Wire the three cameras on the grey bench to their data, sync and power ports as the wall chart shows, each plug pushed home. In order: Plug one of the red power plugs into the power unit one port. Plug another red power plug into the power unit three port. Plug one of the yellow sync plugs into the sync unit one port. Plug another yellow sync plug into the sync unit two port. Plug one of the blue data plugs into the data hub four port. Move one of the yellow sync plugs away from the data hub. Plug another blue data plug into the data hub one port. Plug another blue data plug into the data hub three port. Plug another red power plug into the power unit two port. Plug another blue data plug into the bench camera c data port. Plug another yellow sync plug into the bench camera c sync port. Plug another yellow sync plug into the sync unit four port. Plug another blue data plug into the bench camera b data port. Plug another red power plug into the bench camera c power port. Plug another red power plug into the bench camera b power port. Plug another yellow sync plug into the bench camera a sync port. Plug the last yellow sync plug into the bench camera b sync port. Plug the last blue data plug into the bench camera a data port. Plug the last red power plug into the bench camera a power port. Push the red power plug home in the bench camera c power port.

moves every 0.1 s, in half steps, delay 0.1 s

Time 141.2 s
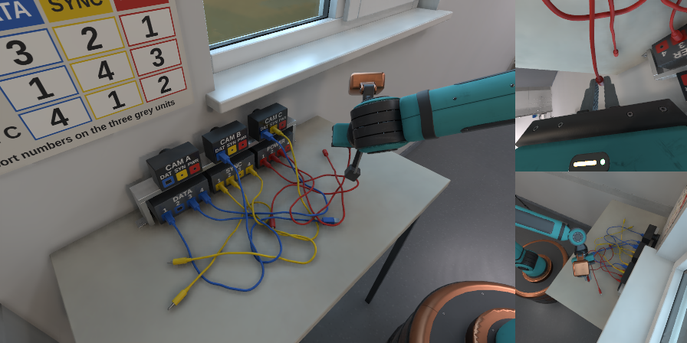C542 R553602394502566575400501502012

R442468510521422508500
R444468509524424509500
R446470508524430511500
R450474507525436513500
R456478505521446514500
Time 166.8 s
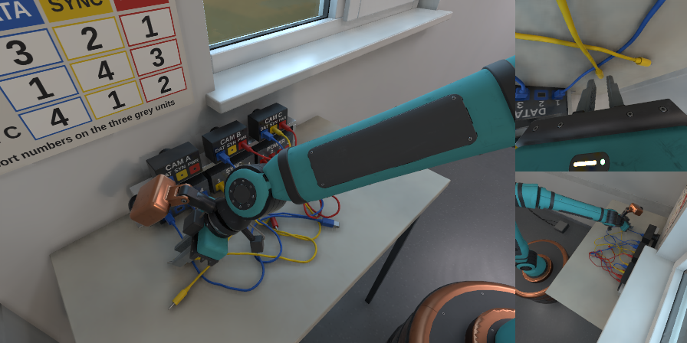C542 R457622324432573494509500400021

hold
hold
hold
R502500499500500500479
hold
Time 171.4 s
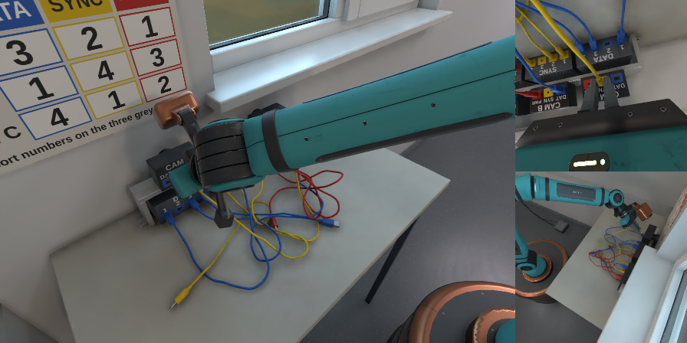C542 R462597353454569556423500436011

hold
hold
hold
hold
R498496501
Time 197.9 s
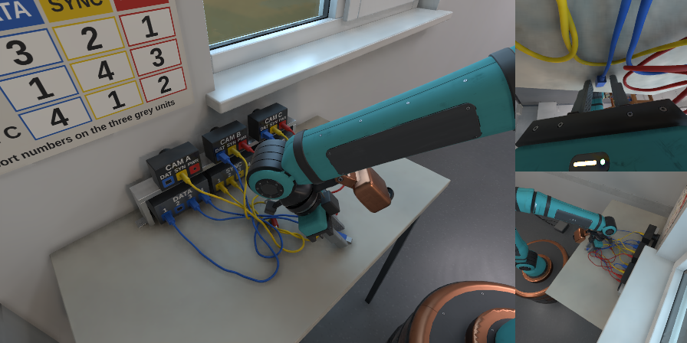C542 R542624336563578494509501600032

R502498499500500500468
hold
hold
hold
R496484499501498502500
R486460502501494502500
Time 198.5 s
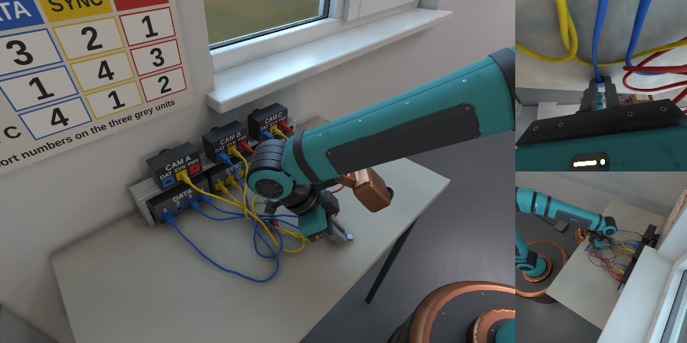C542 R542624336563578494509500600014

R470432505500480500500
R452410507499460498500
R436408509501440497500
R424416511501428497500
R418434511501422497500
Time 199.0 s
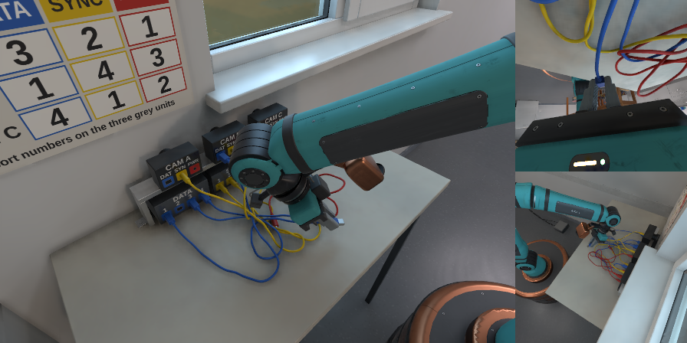C542 R533610338562577510483501599014

R414450512501420497500
R416464512503418497500
R418472511504418499500
R420476512504418499500
R421478510502418499500
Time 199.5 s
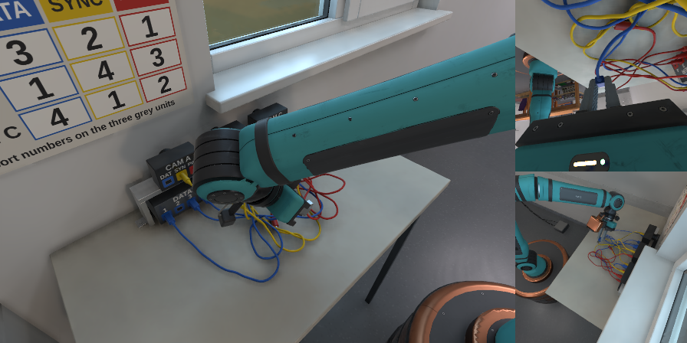C542 R517603340550576541436501577014

R421478510503418501500
R423480509504418501500
R423480509504418501500
R421478508504416501500
R419478509503416501500
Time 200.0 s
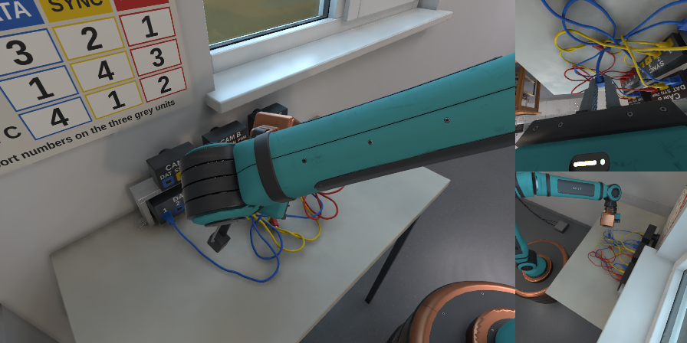C542 R502599342523575562406501534014

R418476507503416501500
R416476505503418503500
R413474504503418503500
R409474505503418503500
R404472507503418503500
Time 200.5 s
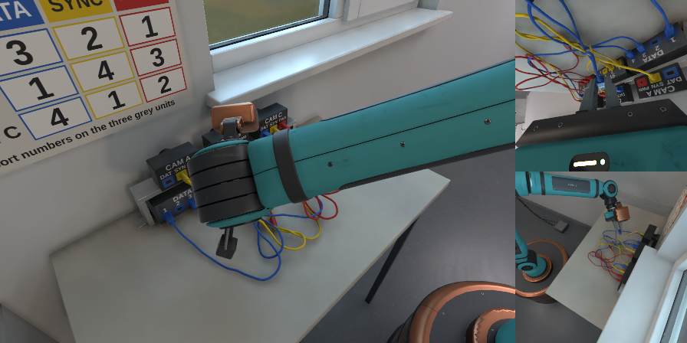C542 R485595344489574566402501482014

R395470507503418503500
R385466508501420504500
R385464508501432504500
R396466509
R423474507501476504500
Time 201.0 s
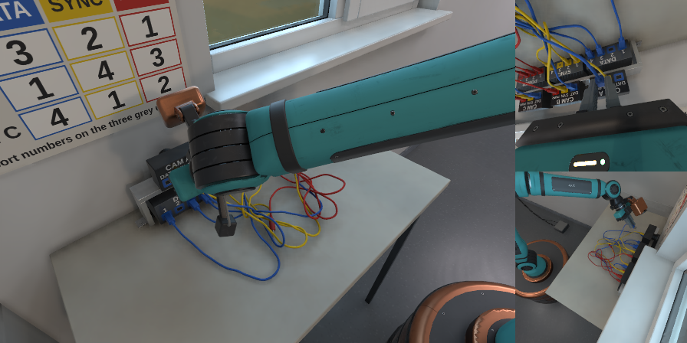C542 R465590345459574554421501439014

R453484504
hold
hold
hold
hold
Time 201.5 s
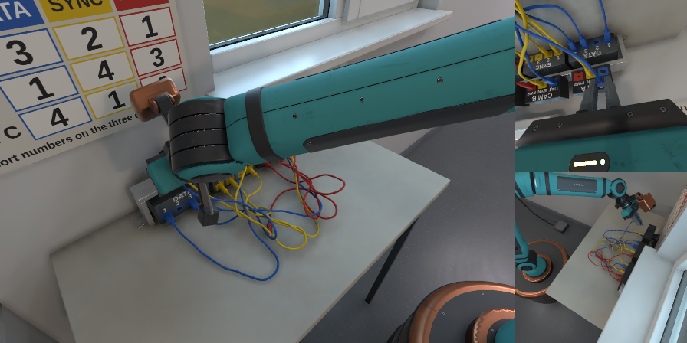C542 R459588346456573553423500436014

hold
R498516501
R492534502
R487552510
R482556516
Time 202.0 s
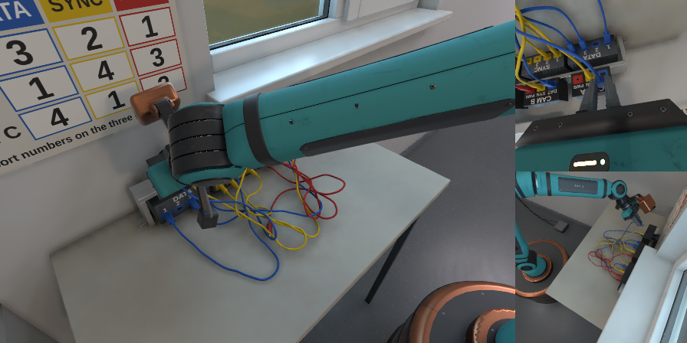C542 R457592347456573553423500436014

R483544518
R484528515
R491514511
hold
hold
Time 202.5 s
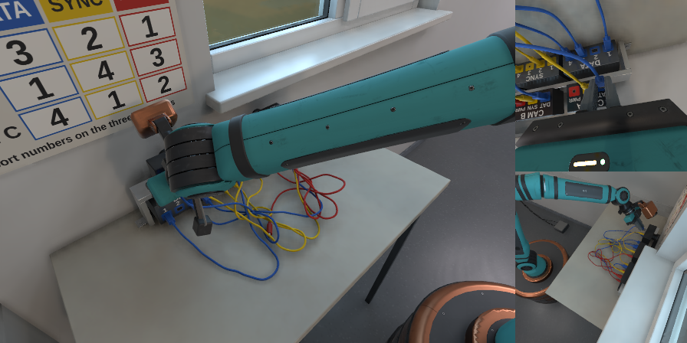C542 R454599349456573553423500436014

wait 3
R500496500
R499496504
R494496508
R490496516
R484494522
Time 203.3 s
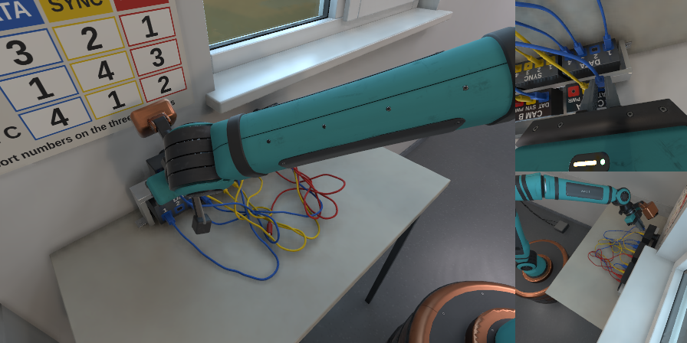C542 R453599351456573553423500436014

R481492525
R484492522
hold
R497494503501498504500
R503498497
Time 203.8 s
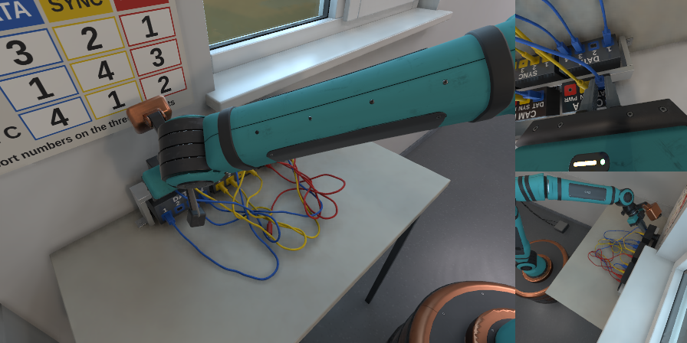C542 R452599353457574552423501436014

hold
hold
hold
hold
R504498499500502500515
R504498499500502500508
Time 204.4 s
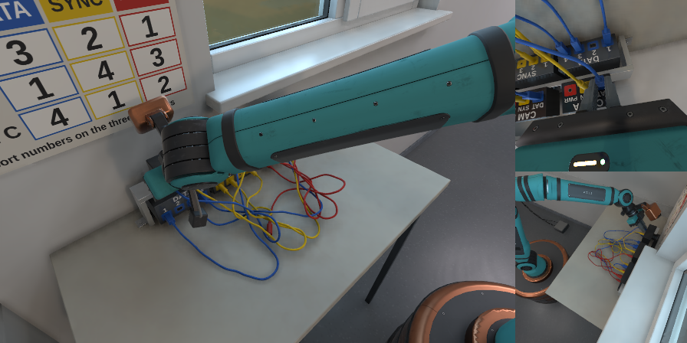C542 R452599353455573552424500435014

hold
R501496497
R508484491
R521466481
R544452474500502500500
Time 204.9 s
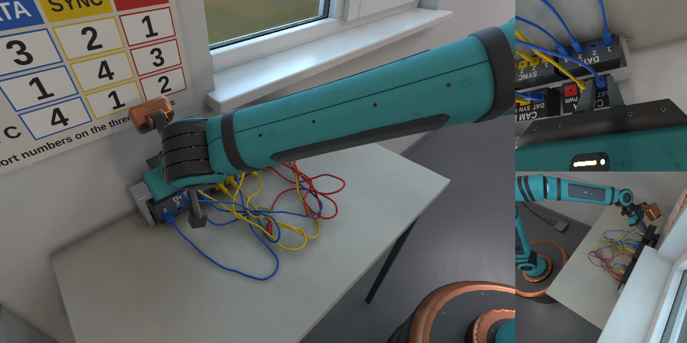C542 R452598353456573552423500436022

R572448475500510500500
R598462491497518499500
R619486511497528497500
R633506530495536497500
R640518540494544495500
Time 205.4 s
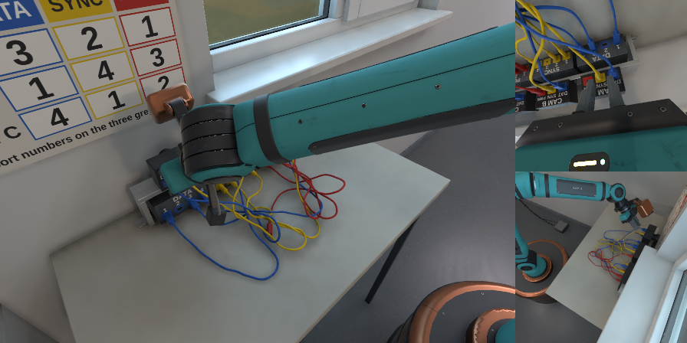C542 R467592350461574555418499443022

R644522545494548495500
R648522544492550496500
R643528543492548496500
R636536541495544497500
R613558534495540497500
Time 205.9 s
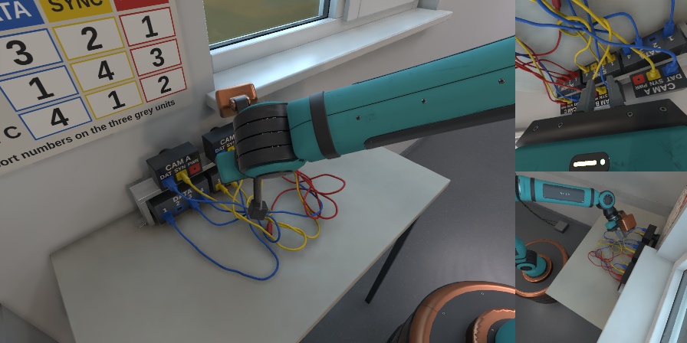C542 R494597359480577560405499470022

R583586524495536497500
R553600515495530497500
R530598509497520499500
R516574503499512498500
R509544501
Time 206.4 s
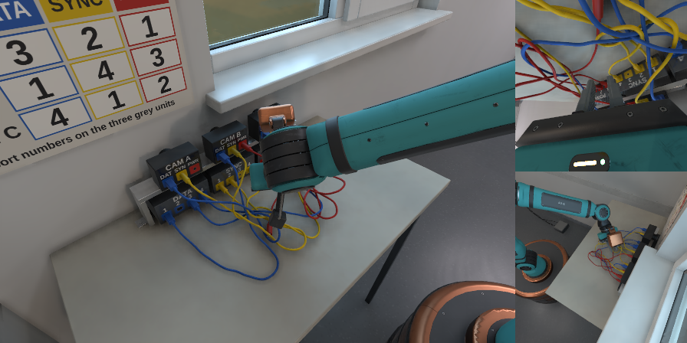C542 R506613363493579561401499490022

hold
hold
hold
hold
hold
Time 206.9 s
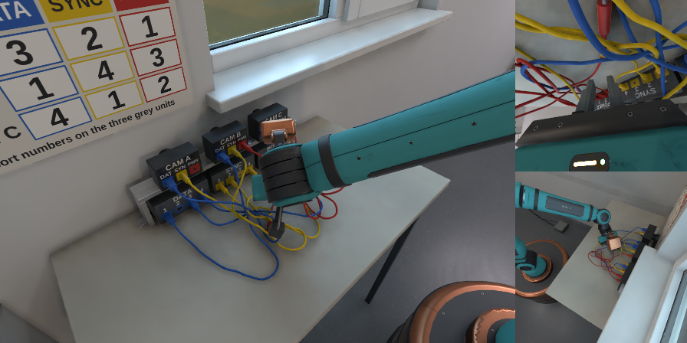C542 R507617363494579561400500491022

R501508502500504500500
R502520506500510500500
R502532506500514500500
R501534504500516500500
R503528501
R502522499
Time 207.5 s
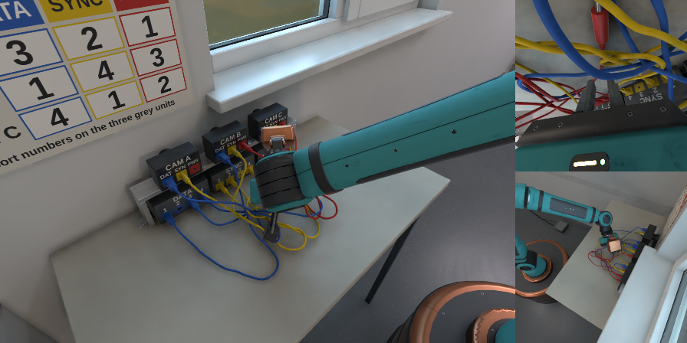C542 R507622364499579561400500499022

R502514499
R502506499
hold
hold
hold
R502496499500500500478
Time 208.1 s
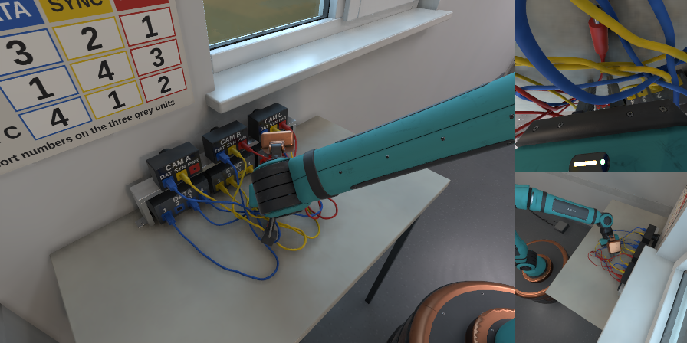C542 R507624364500579561400500500022

hold
hold
hold
R505496511
R511494530
